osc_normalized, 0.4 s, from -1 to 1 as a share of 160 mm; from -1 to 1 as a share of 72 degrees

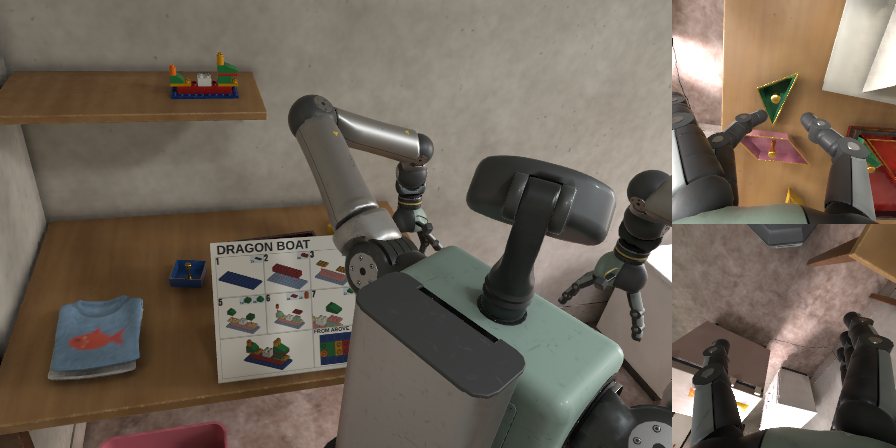R 485 -26 216, 0 0 -100, 0 100 0, 126, tips 0 -75 145, 23 74 147, 0 74 147, -23 74 147. L 395 421 113, -9 -22 -97, -93 37 0, 38, tips 0 29 145, 23 -102 129, 0 -27 147, -23 -102 129. Base. Camera -514 -231 929, 59 60 -55, 75 -66 8

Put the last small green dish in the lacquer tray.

[0.000, 0.000, 0.000, 0.000, 0.000, 0.000, -1.00, 0.000, 0.000, 0.000, 0.000, 0.000, 0.000, 0.000, 0.000, 0.000, 0.000, 0.000, 0.000, 0.034, -0.094, -0.050, -0.001, 0.001, -0.003, 0.40, 0.000, 0.000, 0.000, 0.000, 0.000, 0.000, 0.000, 0.000, 0.000, 0.000, 0.000, 0.000, 0.000, 0.000, 0.000]
